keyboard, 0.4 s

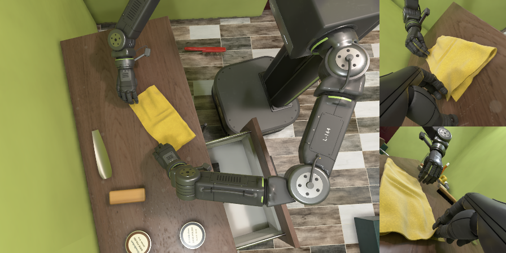R -183 901 294, 5 88 -48, 8 -48 -87, 0, tips 12 37 105, 19 43 106, 3 41 106, -11 39 102, -24 39 92. L -60 898 97, -14 99 0, 51 7 -86, 35, tips 13 -16 105, 18 -64 106, 3 -63 105, -11 -63 102, -23 -65 92. Camera 1719, 1 98 22, 100 -1 0

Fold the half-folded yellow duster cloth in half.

L> d4 r4 w10 i12 e1 j3
